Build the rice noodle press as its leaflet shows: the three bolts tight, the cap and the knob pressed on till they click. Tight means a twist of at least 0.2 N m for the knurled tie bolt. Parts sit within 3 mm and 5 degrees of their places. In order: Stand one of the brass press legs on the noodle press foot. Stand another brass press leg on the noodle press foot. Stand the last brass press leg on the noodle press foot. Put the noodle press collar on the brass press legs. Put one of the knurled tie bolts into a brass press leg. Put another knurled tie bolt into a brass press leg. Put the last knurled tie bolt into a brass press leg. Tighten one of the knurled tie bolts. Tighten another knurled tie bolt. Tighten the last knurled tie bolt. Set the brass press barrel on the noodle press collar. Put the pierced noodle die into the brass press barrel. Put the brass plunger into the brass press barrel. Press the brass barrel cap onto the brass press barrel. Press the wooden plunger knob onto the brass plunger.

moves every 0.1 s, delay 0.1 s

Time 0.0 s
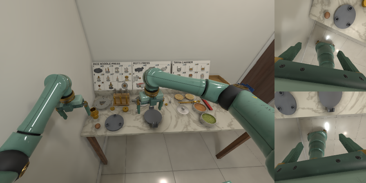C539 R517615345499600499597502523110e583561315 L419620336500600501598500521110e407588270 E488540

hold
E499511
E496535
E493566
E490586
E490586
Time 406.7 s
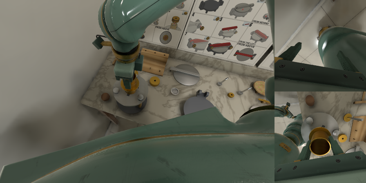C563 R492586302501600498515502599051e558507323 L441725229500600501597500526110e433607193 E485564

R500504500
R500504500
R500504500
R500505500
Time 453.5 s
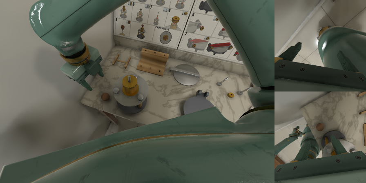C563 R458591303501600498547502588062e525509315 L441726229500600501597500526110e433607193 E485564

R499540499
R501540500500500500500
R502538500
R502534499
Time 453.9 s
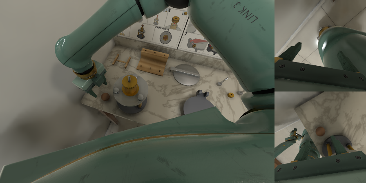C563 R458608303500600498548501588062e521520316 L441726229500600501597500526110e433607193 E485564

R501528499
R500519500
R500512500
R500505500
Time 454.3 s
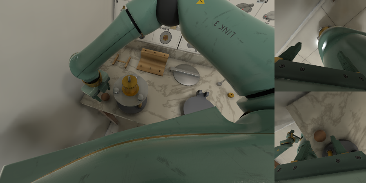C563 R458620303500600498548502588062e519529316 L441726229500600501597500526110e433607193 E485564

hold
hold
R500501500
R500503500
R500504500
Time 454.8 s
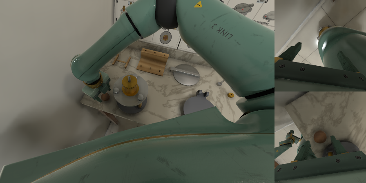C563 R458621303500600498548501588062e519529317 L441726229500600501597500526110e433607193 E485564

R500505499
R500505499
R500505499
R500505500
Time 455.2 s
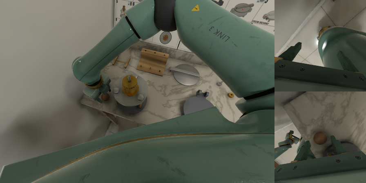C563 R458624303500600498548502588062e519531316 L441726229500600501597500526110e433607193 E485564

R500506500
R500506500
R500505500e502509501
R500505500e503511502
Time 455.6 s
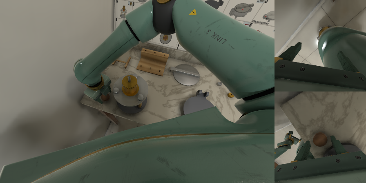C563 R458626303500600498548502588062e519533316 L441726229500600501597500526110e433607193 E485564

R500505500e502510501
Re502506501
hold
hold
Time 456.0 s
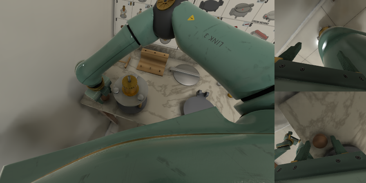C563 R458628303500600498548501588062e520537317 L441726229500600501597500526110e433607193 E485564

hold
R500500500500500500488
hold
hold
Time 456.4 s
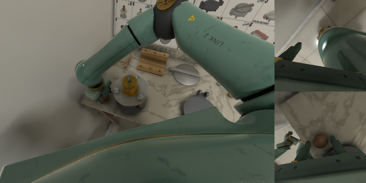C563 R458628303500600498548502588050e520537317 L441725229500600501597500526110e433607193 E485564

hold
R501499499500500500460
R501499499500500500460
R500500500500500500490
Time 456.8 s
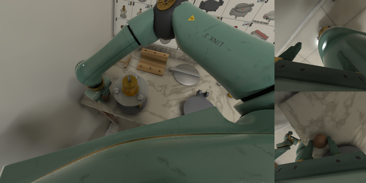C563 R458628303500600498548502588042e520537317 L441725229500600501597500526110e433607193 E485564

R500500500500500500490
R500500500500500500490
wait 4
R500494499
R500489499
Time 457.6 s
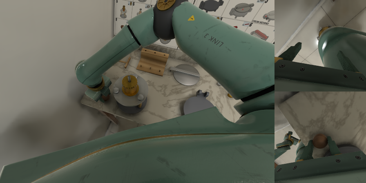C563 R458627303500600498548502588042e520536317 L441725229500600501597500526110e433607193 E485564

R500481500
R500475500
R500467500
R500462500
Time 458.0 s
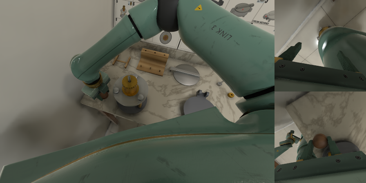C563 R458619303500600498548502588042e521532317 L441725229500600501597500526110e433607193 E485564

R501460500
R501460501
R500459501
R500460500
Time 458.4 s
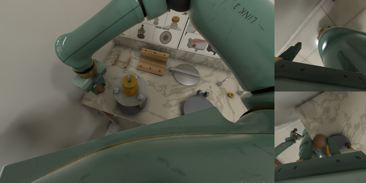C563 R458600304500600498548502588042e524518317 L441725229500600501597500526110e433607193 E485564

R500460499
R500460498
R501461499
R503461499
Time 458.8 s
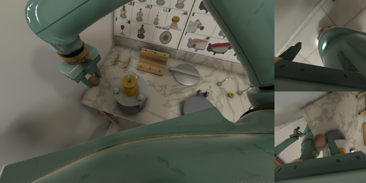C563 R458585303500600498548502588042e526510316 L441725229500600501597500526110e433607193 E485564

R509463499
R517467499
R527475500
R534481500
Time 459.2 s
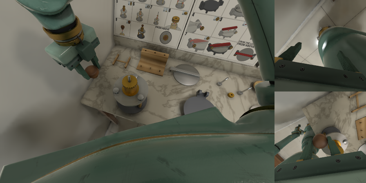C563 R463571303500600498548502588042e532501315 L441725229500600501597500526110e433607193 E485564

R539489499
R540494499
R540498499
R539501499
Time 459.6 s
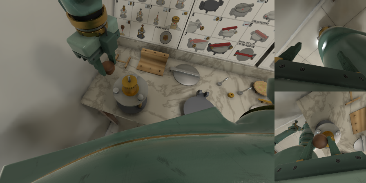C563 R479566303499600498548502588042e546496316 L441725229500600501597500526110e433607193 E485564

R534504499
R527507499
R515510499
R506510499
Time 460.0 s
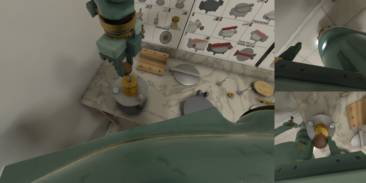C563 R491568303500600498548502588042e559495317 L441725229500600501597500526110e432607193 E485564

R501507499
hold
hold
hold
R500500500
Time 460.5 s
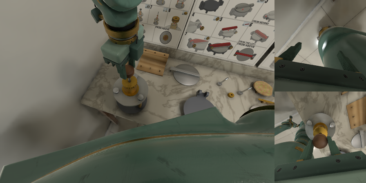C563 R492571302500600498548502588042e560497318 L441725229500600501597500526110e433607193 E485564

R501502500
R502503500
R502503500
R501503500
R500503500
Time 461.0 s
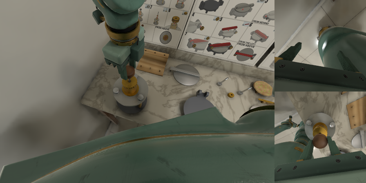C563 R493572303500600498548502588042e561497318 L441725229500600501597500526110e433607193 E485564

R499502499
R499502499
R500502499
R501502500
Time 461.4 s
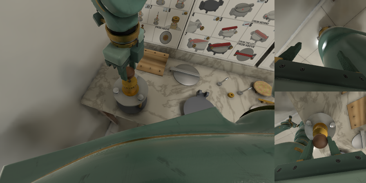C563 R492573302500600498548502588042e560498319 L441725229500600501597500526110e433607193 E485564

R501502500
R500502500
R500502500
R500502500
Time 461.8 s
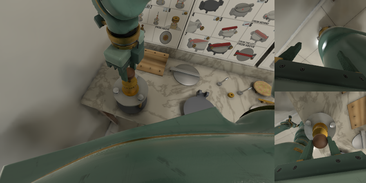C563 R492574302500600498548502588042e560499319 L441725229500600501597500526110e433607193 E485564

R500502499
hold
R500501500
R500503500
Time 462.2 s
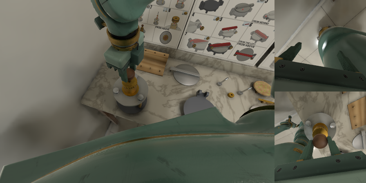C563 R492575302500600498548501588042e560499319 L441725229500600501597500526110e433607193 E485564

R500503500
R500499500
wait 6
R500500500
hold
R500501499
R500502499
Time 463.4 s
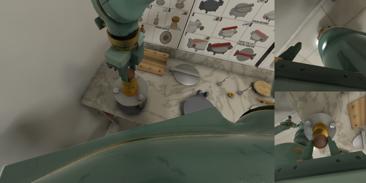C563 R492575303500600498548502588042e560499320 L441725229500600501597500526110e433607193 E485564

R500503500
R500504500
hold
R500505500
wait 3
R500503500
R500502500
R501500500
R501498500
R501497500
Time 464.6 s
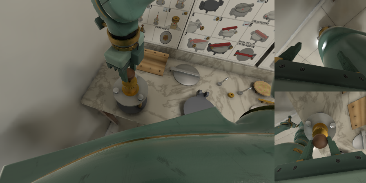C563 R493575302500600498548502588042e560499319 L441725229500600501597500526110e433607193 E485564

R500496500
hold
hold
hold
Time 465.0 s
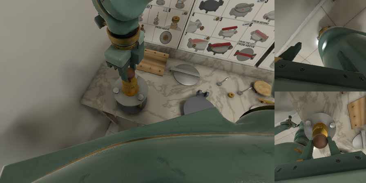C563 R493575303500600498548502588042e560499319 L441725229500600501597500526110e433607193 E485564

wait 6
R500500500
R500501500
hold
R500500500
R500500500
hold
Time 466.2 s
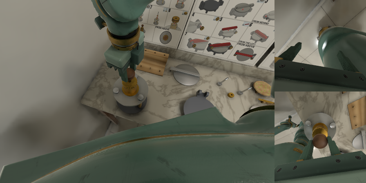C563 R493575303500600498548502588042e560499319 L441725229500600501597500526110e433607193 E485564

hold
hold
R500499500500500500523
hold
hold
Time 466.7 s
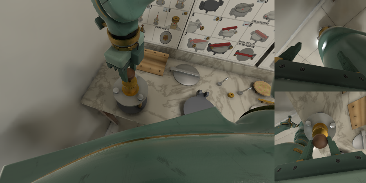C563 R492575303500600498548502588062e560499319 L441725229500600501597500526110e433607193 E485564

hold
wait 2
R500495499
R500490499
R500483500
